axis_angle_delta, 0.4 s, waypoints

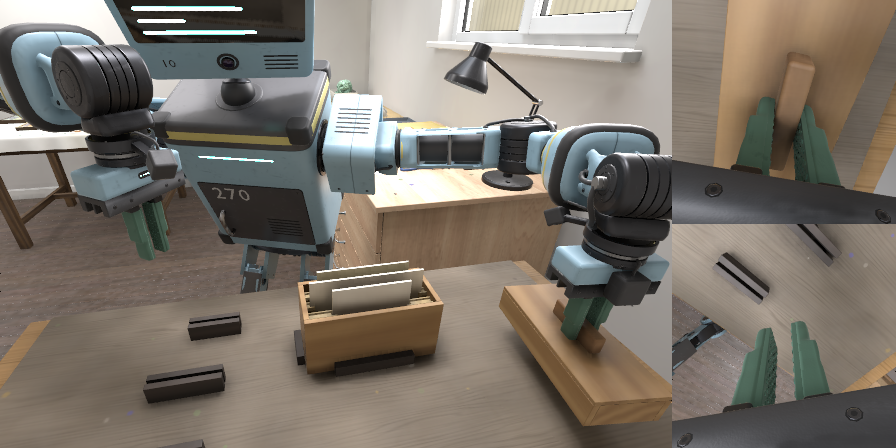R 490 32 222, 0 0 -100, 97 -24 0, 13. L 423 611 118, 1 0 -100, -27 96 0, 16. Base. Camera 837 354 473, -86 -17 -48, -20 98 0

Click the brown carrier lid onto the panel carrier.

right position: 0.0 0.0 0.0; rotation: -0.27 0.96 0.08 0.1
left position: -0.3 -2.5 9.1; rotation: 0.00 0.00 1.00 25.5; gripper: 0.0
base: 0.0 0.0 0.0
